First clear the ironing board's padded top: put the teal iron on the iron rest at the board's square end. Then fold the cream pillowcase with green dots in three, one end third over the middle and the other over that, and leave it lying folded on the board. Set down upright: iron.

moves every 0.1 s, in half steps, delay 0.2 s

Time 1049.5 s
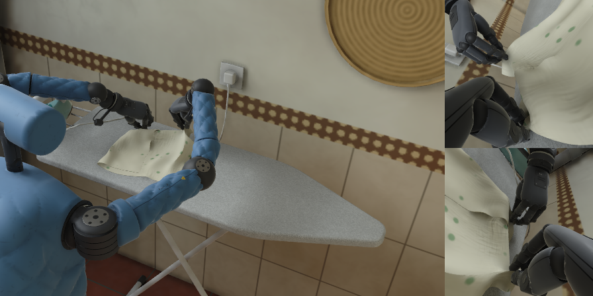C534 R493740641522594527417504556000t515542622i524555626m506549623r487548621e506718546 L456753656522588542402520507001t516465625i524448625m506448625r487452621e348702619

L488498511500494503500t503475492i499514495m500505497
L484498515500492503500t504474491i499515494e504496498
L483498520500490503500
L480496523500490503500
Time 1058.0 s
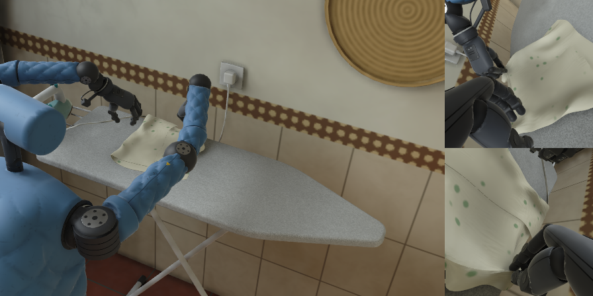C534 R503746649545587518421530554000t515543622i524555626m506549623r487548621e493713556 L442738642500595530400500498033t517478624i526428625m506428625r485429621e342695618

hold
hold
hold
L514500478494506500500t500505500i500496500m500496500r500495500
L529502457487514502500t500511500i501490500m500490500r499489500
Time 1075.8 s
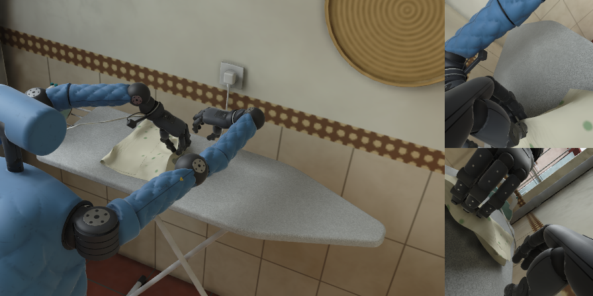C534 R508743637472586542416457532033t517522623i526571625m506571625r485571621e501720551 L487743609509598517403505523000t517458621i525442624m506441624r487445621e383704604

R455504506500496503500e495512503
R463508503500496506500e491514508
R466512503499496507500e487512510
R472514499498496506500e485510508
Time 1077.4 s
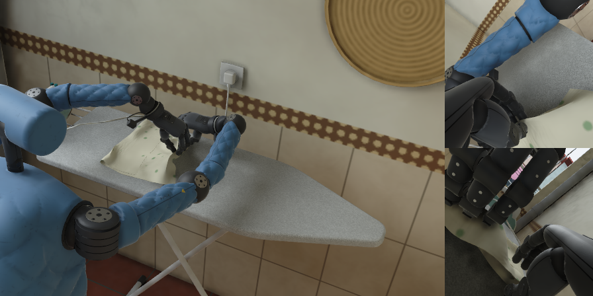C534 R490750640461584538419449528033t517522623i526571625m506571625r485571621e502732549 L487743609509598517403505523000t517458621i525442624m506441624r487445621e383705604

R483494496t500506499i500496499m500498499r501493500
R487494497t500502500i500497500m500497500r500498500
R493496496t500502500i500498500m500499500r500495500
R495496496t501509498i500494499m500497499
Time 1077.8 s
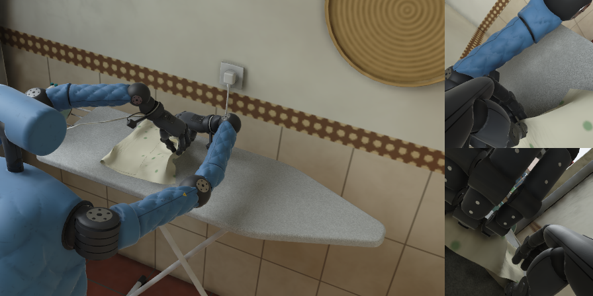C534 R487750640461584538419449528027t517526623i525568624m506570624r486567621e504735548 L487743609509598517403505523000t517458621i525442624m506441624r487445621e383705604

R500496494t500503500i500496500m500495500
R502496494t500502500i500496500r500496500
R501496496t499500501i500497500m500496500
R501496496t500502501i500496500m500495500r500495500
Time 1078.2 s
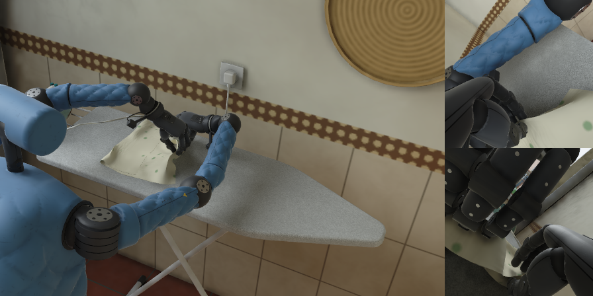C534 R487749639461584538419449528018t517530623i525564624m506565624r486564621e504735547 L487743609509598517403505523000t517458621i525442624m506441624r487445621e383705604

R500496494t500503500i500496500m500495500
R501496496t500504500i500496500m500495500r500495500
R501496496t500504500i500496500m500495500r500495500
R501496496t500504500i500496500m500495500r500494500
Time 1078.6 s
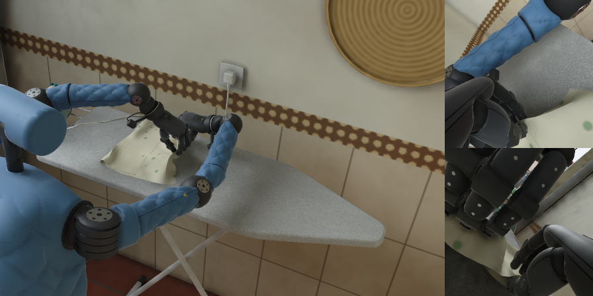C534 R488749639461584538419449528011t517532623i525559624m506560625r486559621e504735547 L487743609509598517403505523000t517458621i525442624m506441624r487445621e383705604

Rt500504500i500496500m500495500r501494500
Rt500504500i500495500m500495500r501494500
Rt500504500i500495500m500495500r500495500
Rt500505500i499494500m500494500
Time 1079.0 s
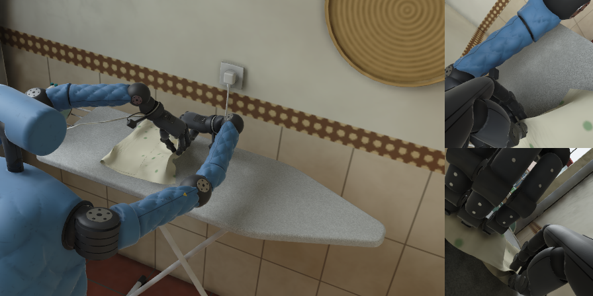C534 R489749639461584538419449528001t517536624i524555625m506554625r487551621e504734547 L487743609509598517403505523000t517458621i525442624m506441624r487445621e383705604

Rt500506500i499494499
Rt500507499
Rm500498499 Lt501493497
Rt502516494i499489496m500496497
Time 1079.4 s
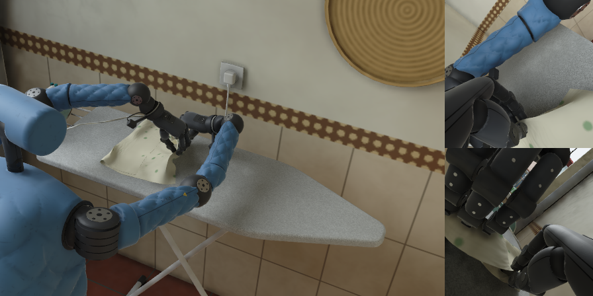C534 R489749639461584538419449528000t516538625i524552625m506548625r487547621e504734548 L487743609509598517403505523000t517458621i525442624m506441624r487445621e383705604

Rt503526489i499483493m500493496
Rt504532485i498480491m500491495
R494496495
Rt505530486
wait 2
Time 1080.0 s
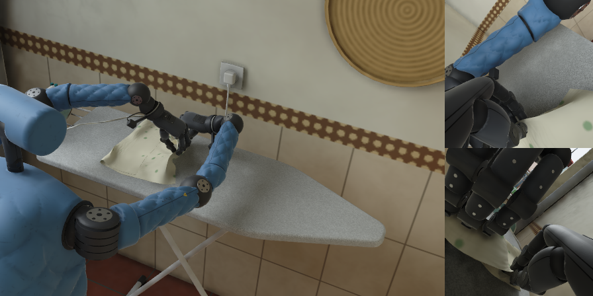C534 R489749639461584538418449528000t516541624i524551625m506547624r487547621e504734547 L487743609509598517403505523000t517458621i525442624m506442623r487445621e383705604

Lt501494498i500505498
Lt500501500i500501499m500499500r500497500
Lt500509502i500497501m500496501r499493500
Lt499512503i500495501m500496501r499493500
Lm500497501
Lr500498500
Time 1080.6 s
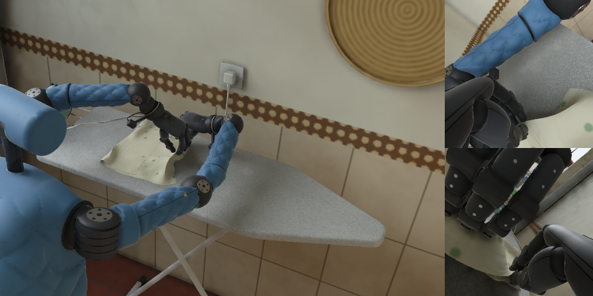C534 R489749639461584538419449528000t516541624i524551625m506547624r487547621e504735547 L487743609509598517403505523006t517462622i525441624m506439624r486440621e383705604

L496496499t500505500i500496500m500496500r500496500
R495494496 L496494499
R498490496501502498500 L494486498t500504500i500496500m500496500r500496500
R501482496500504494500 L492476493t500503500i500497500m500497500r500497500
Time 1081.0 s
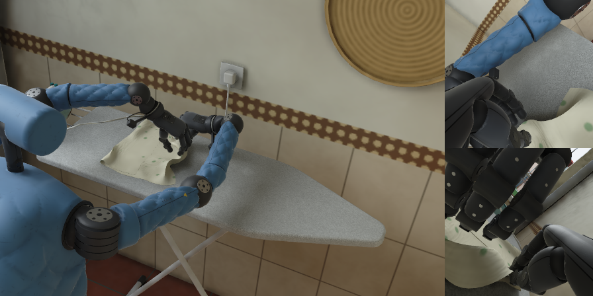C534 R489749639461584538419449528000t516541624i524551625m506547624r487547621e504735547 L487743609509598517403505523019t517471624i525435624m506435625r486435621e383705604

R505478494498504490500 L489470488t500504500i500496500m500496500r500496500
R508474494496504489500 L486470485
R511474494496506486500 L482476484500498500500r500498500
R514476493496506486500 L480486483499494502500
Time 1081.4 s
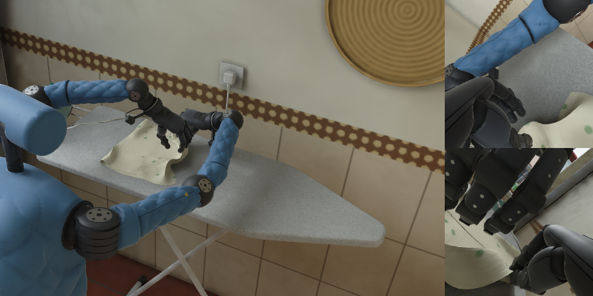C534 R490746638466586538417454530000t516541624i524551625m506547624r487547621e505733546 L486738608509598517403505523028t516475624i526431624m506431625r485431621e382702604

R521478491498506487500 L477494480496490505500t500501500i500499500m500499500r500499500
R526478491495506488500 L476498479495486506500
R526480491495506488500 L477496480495484506500
R521480491498504490500 L482494484496486505500
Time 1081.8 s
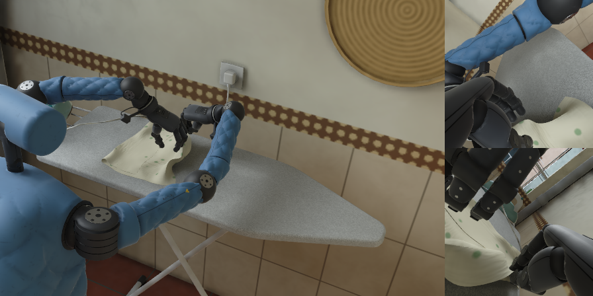C534 R495742637476590536414463535000t516541624i524551625m506547624r487547621e507728545 L481736604506599516402503517031t516477624i526429625m506429625r485429621e379699605

R521482491499504492500 L488496490499492504500
R516484493498504493500
R511484494 L495498496500500500500
R507486495500500497500 L496498499
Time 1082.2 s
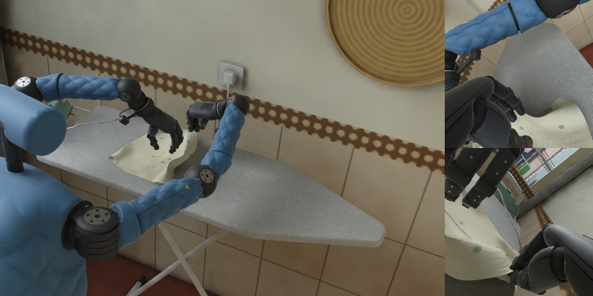C534 R501738636483592535413470539000t516542624i524552625m506547624r487547621e507724545 L479736601501599514400500509032t516477624i526429625m506429625r485429621e377696605

R504488495500500497500
hold
hold
hold
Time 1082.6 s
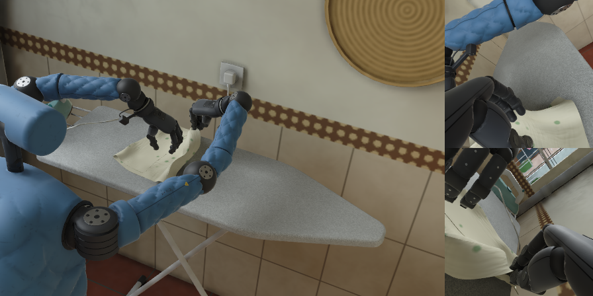C534 R503736635485593534413472540000t516542624i524552625m506547624r487547621e507721546 L478736601501599514400500509032t516477624i526429625m506429625r485429621e377696605

hold
L494496500501498498500e498494499
L475498510507498495500
L458498522512498492500
L451498532513498490500
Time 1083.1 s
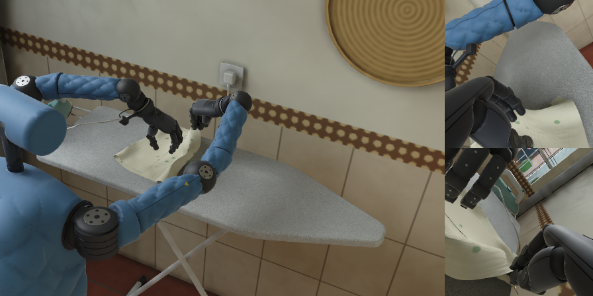C534 R503736635485593534413472540000t516542624i524552625m506547624r487547621e507721546 L478736602502599515400501508032t516477624i526429625m506429625r485429621e377695605

L454498535512498489500
L457500537511498491500
L461500543512496492500
L464502554512496492500e457504516
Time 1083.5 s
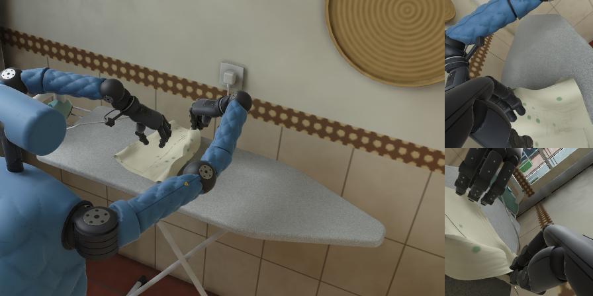C534 R503736635485593534413472540000t516542624i524552625m506547624r487547621e507721546 L469736609509597525401507507032t516477624i526429625m506429625r485429621e365693610

L468506568513498490500e459508517
L475508581513498490500
L481510589512498492500
L491514587511498494500
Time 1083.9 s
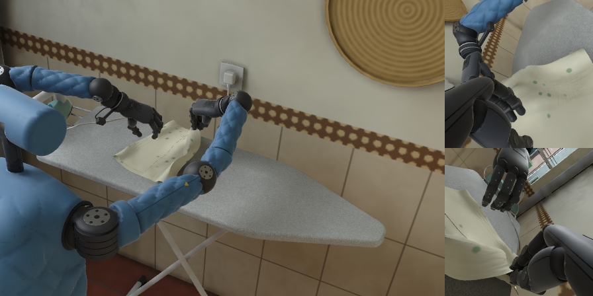C534 R503736635485593534413472540000t516542624i524552625m506547624r487547621e507721546 L462737623515593534401514506032t516477624i526429625m506429625r485429621e355693614

L499514578507498495500
L507514559504498498500
L513514546
L516516537501500498500e530522499
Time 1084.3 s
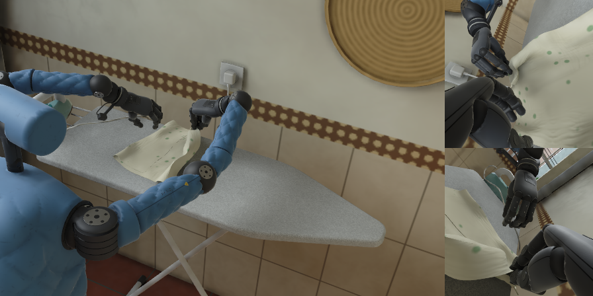C534 R503736635485593534413472540000t516542624i524552625m506547624r487547621e507721546 L461741642518590540402517505032t516477624i526429625m506429625r485429621e351700618

L514518536
L511518530
L508518525
L505510512
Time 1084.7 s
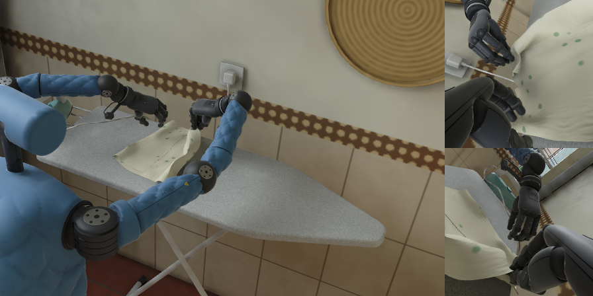C534 R503736635485593534413472540000t516542624i524552625m506547624r487547621e507721546 L465745651518590540402517506032t516477624i526429625m506429625r485429621e356704618

hold
hold
hold
L496510502500496500500t500499500r500501500
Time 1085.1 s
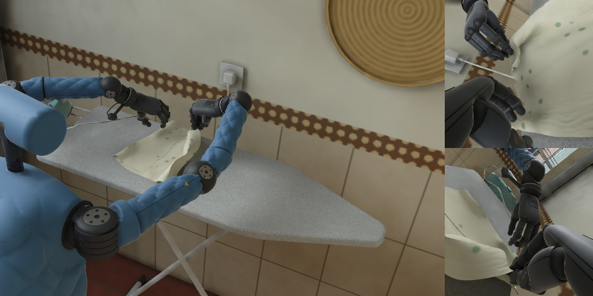C534 R503736635485593534413472540000t516542624i524552625m506547624r487547621e507721546 L466747653518590540402518506032t516477624i526429625m506429625r485429621e359707618

L496522502501494498500i500501500m500501500
L497524500500494497500
L497518503500494497500
L497512503500494500500
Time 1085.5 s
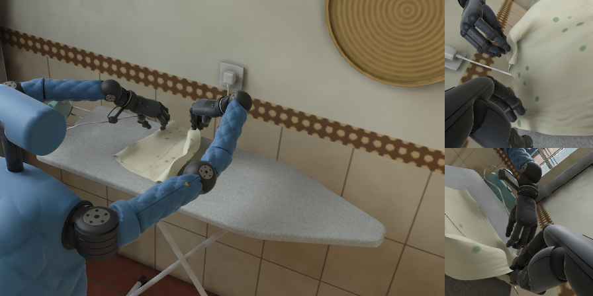C534 R503736635485593534413472540000t516542624i524552625m506547624r487547621e507721546 L466750654518589541402518503030t516476624i526429625m506429625r485430621e359708618

L500506500t500498500i500502500m500503500r500502500
L501502498t501496500i500501500m500501500r500505500
L503500497t501490498i500505499m500503499r500505500
L503500497t500496500i500504500m500504500
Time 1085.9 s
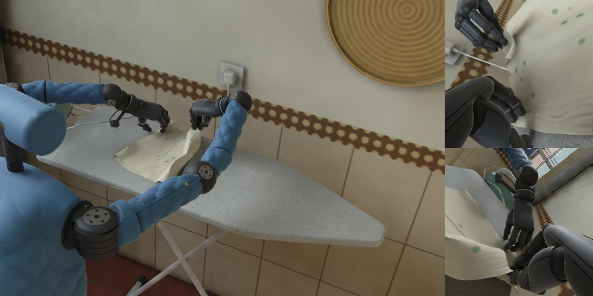C534 R503736635485593534413472540000t516542624i524552625m506547624r487547621e507721546 L467753655517590541402519500028t516475624i526431624m506431625r485431621e359709618

L503498497t500498500i500501500m500501500r500503500
L504498495t501493498i500504499m500503499r500503500
L505498497t501488497i499506499m500504499r500504500
L504498498t502484495i499509498m500506499
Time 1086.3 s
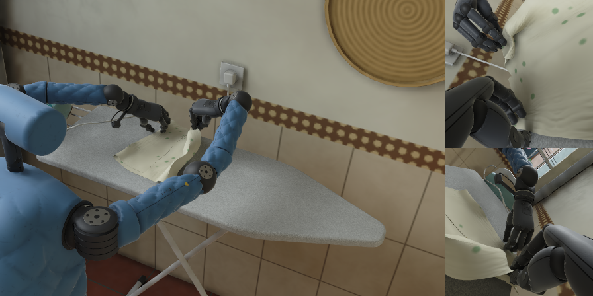C534 R503736635485593534413472540000t516542624i524552625m506547624r487547621e507721546 L468754655517590541402518500019t517470623i525434624m506434624r486436621e361710618

L503498497t499506502i500498501m500500501
L504498495t499506503i500500501m500503501r500505500
L505498497m500503501
Lt500500501i500503500m500504500r500505500
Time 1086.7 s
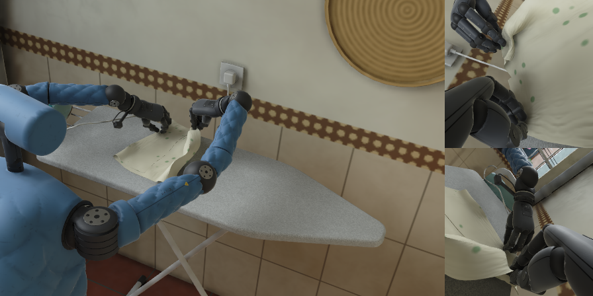C534 R503736635485593534413472540000t516542624i524552625m506547624r487547621e507721546 L469754655517590541402518500007t518462621i525439624m506438624r486439621e362710617

Lt500498501i500503501m500505500r500505500
Lt500497500i500503500m500505500r500505500
Lt500496500i500505500m500505500r500505500
Lt500495500i499505500m500505500r500506500
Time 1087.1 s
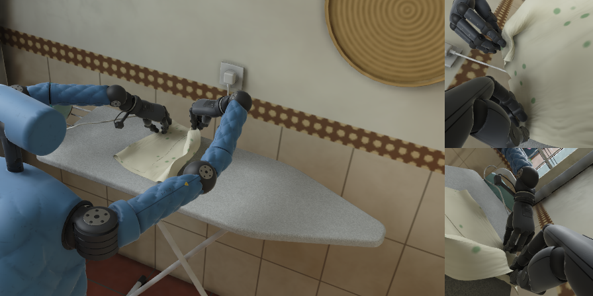C534 R503736635485593534413472540000t516542624i524552625m506547624r487547621e507721546 L470754654517589541402518500005t517464624i525441625m506443625r487446621e363711617

Li500505500m500505500
Lt500496500i499506500m500505500
Lt500495500i499507499m500504500
Lt500494500
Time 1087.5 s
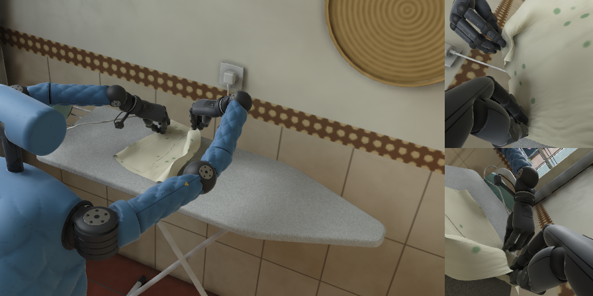C534 R503736635485593534413472540000t516542624i524552625m506547624r487547621e507721546 L470754655517589541402519500000t517459624i524446625m506449625r487452621e363711617

R497498497 L494496498t501490497i499508498m500504498
L487494497500498500500t503480492i499513495m500507496
R497498497 L480492496500496500500t503475489i499516493m500509495
R498498496 L477492493500496500500t504474488i499517493m500509495
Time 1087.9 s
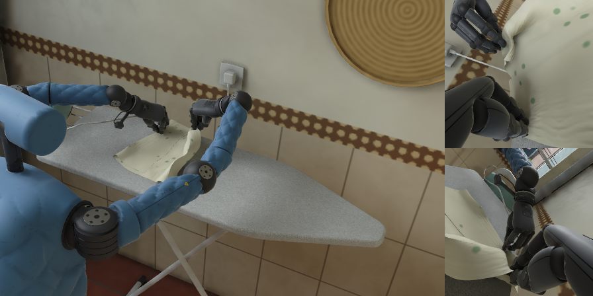C534 R503736636485593534413472540000t516542624i524552625m506547624r487547621e507721546 L470754655517590541402518499000t516458625i524449625m506451626r487453621e363711617

R500500497 L473494495502496501500t504475489e486488504
R501502498501502498500 L468496494500494503500
R501504498 L464494493499494502500
R503506497503502500500 L461494493499492502500
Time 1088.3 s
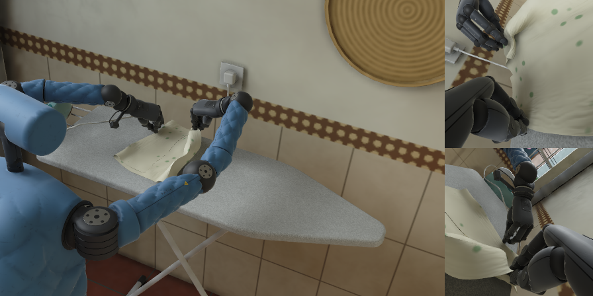C534 R504737636485593534413472540000t516542624i524552625m506547624r487547621e506720546 L465753654515589542402518496000t515456624i524450625m506451625r487453621e359708618

R503506497504502498500 L461496493500492503500
R505506497504502498500 L467496493500494503500
R505504497503502500500 L471496494499496502500t501501500i500499500m500498499r500496500
R504504498503502500500 L477498496499496502500t501502499i500498500
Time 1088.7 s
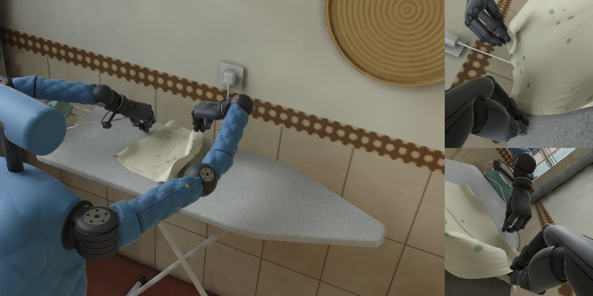C534 R505739636487592537413472541000t516542624i524552625m506547624r487547621e507722545 L457752653511590543402516491000t515456624i524450625m506451625r487453621e352705619

R501504498 L481496497m500498500
R501504498 L484496497502498501500i500498500
R503504497500502500500 L485496495t501496499i500499500
R503502497 L490496497499498502500t501495499m500501500
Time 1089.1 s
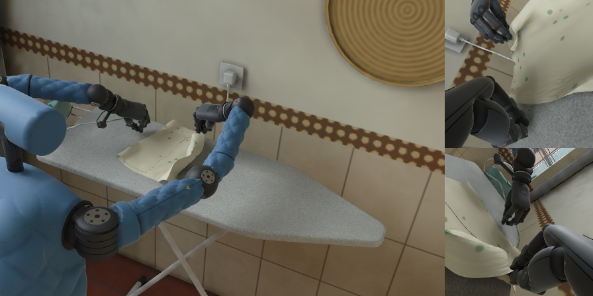C534 R507740636487592538414471541000t516542624i524552625m506547624r487547621e508723544 L452752653509590543402515488000t515461624i524450625m506449625r487449621e348704620

R501502498 L494496498m500501499
Lt501497499i500498500
R495498496501500498500 L497498497i500498500
hold
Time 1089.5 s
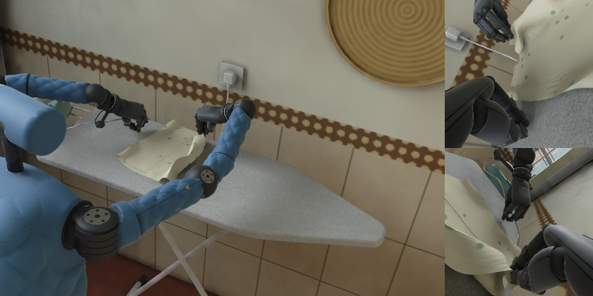C534 R508741637487592538414471542000t516542624i524552625m506547624r487547621e508724545 L451752652508590542402515487000t515460624i524451625m506449625r487449621e346703620

Lt501496499i500498500m500501500
Li500498500
hold
hold
Li500497500
Li500497500
Lt501497499i500497500
hold
hold
Lt501496499
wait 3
Li500497500
Li500497500
Lt501497499i500497500
Li500497500
Li500497500
Li500497500
Li500497500
Li500497500
Li500497500
Li500497500
L503490497i500495501m500500499r500499500
L510476495499500502500t500502499i501490502m500495500r500495500e516488493
L518468492496502502500t500509499i501490500m500490500r499491500
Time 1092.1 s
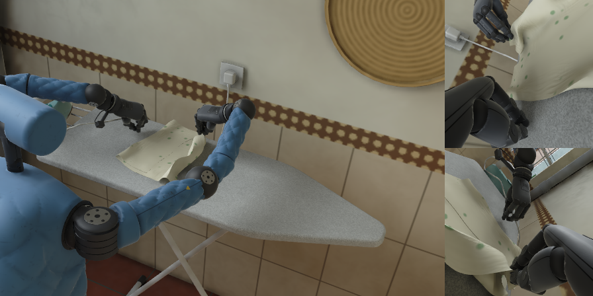C534 R508741637488591539414471541000t516542624i524552625m506547624r487547621e508724544 L451752652508590542402515487000t515461623i524450625m506449625r487449621e346703620

L525472492496502502500t500511500i501487501m500489501r499491500
L534480495493504502500i501488500m500493500r499492500
L545490494490506505500t501503500i501494499
L555496494486508507500i500499499r500498500
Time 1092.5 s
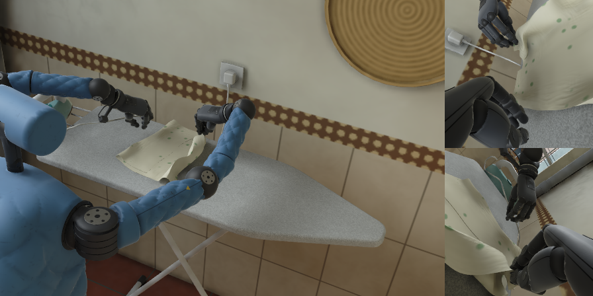C534 R508741637488591539414471541000t516542624i524552625m506547624r487547621e508724544 L455747651507591540402513488010t515468623i525441626m506440625r486441621e351701618

L565500495485508508500t501500500
L563500494486508507500i500501500
L553502493489506504500t500500501
L534506497493504502500t501499501i500501500
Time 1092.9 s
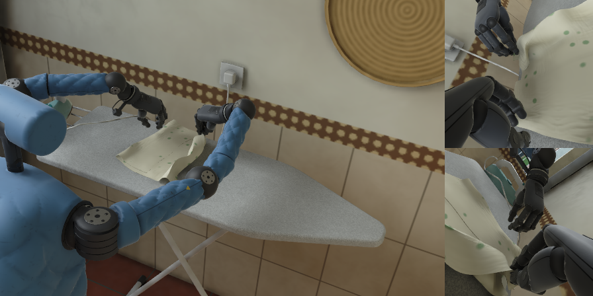C534 R508741637488591539414471541000t516542624i524552625m506547624r487547621e508724544 L467747650504595531401507492018t516471623i525436625m506437624r486437621e366705614

L517512496
L505516497500500500500
L501522498
L500522497
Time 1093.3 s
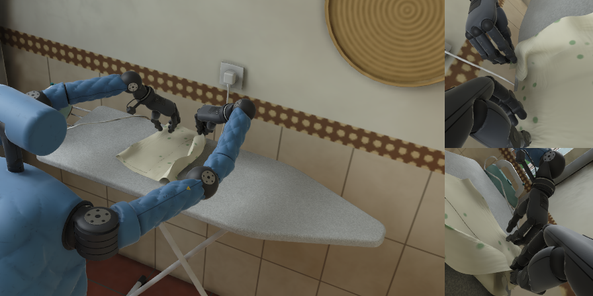C534 R508741637488591539414471541000t516542624i524552625m506547624r487547621e508724544 L476749649502597524400504495017t517470624i525437625m506437624r486437621e380710607

L497510497
hold
hold
hold
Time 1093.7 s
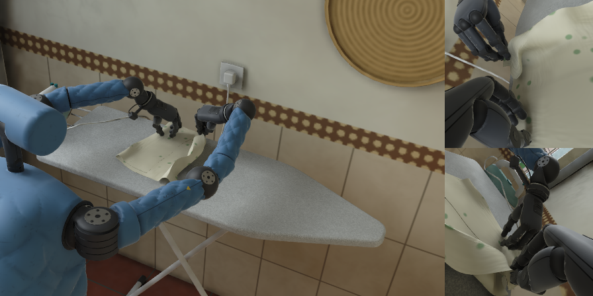C534 R508741637488591539414471541000t516542624i524552625m506547624r487547621e508724544 L477753649502597524400503495016t517470624i525437625m506437624r486437621e381712607

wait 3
L494498498
L494502498
L494506498
L496508499
L494508500
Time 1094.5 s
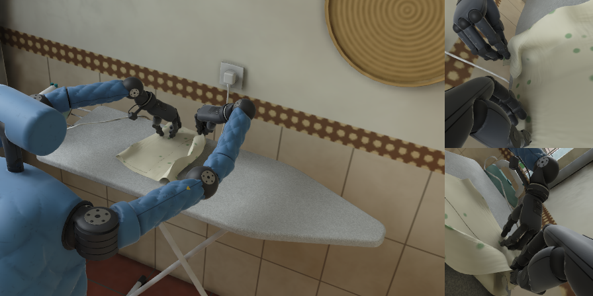C534 R508741637488591539414471541000t516542624i524552625m506547624r487547621e508724544 L477754649502597525400504495016t517470624i525437625m506437624r486437621e381712608

L494508500
hold
hold
R497496497
hold
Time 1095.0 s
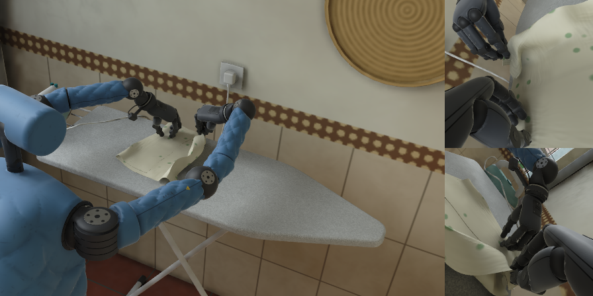C534 R508741636488591539414471541000t516542624i524552625m506547624r487547621e508724544 L477754649503597525400504495016t517470624i525437625m506437624r486437621e381713608

Lt500499499
R498498496 L494510500
R507498492500502500500 Li500499500
R515500489498504499500
R520500486
R522500484497502497500 Lt500501500
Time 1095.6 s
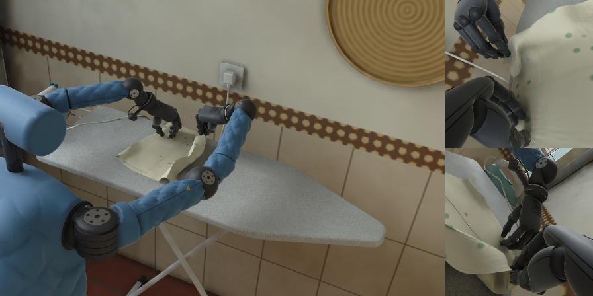C534 R509741636488591539414471542000t516542624i524552625m506547624r487547621e508724544 L477754649503597524400505495015t517469623i525438624m506437624r486437621e381713608

R523498486498504496500 Lt500497500i500501500m500501500r501506500
R523500486498504496500 Lt501491498i500504499m500503499
R526500482497504497500 Lt501487496i499507498m500504498
R524500481 Lt501491497m500503499
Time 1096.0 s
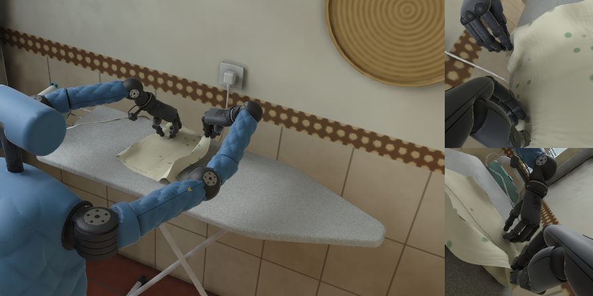C534 R515742633491592537415474545000t516542624i524552625m506547624r487547621e510723542 L477754649503597524400505495014t517468623i525438624m506438624r486440621e381713608

R520500483500502497500 Lt499508502i500498501m500497501r500498500
R517500486500502497500 Lr499494500
R512498489 Li500495502
R508498491
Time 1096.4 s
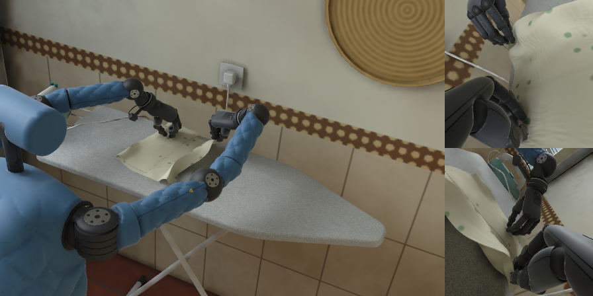C534 R521743630493593537415475547000t516542624i524552625m506547624r487547621e511723541 L477754649503597525400505495008t517464622i525440624m506439624r486441621e381713608

R507498492
R507498492 Li500495501
R502498494 Lt500502501
R500498494
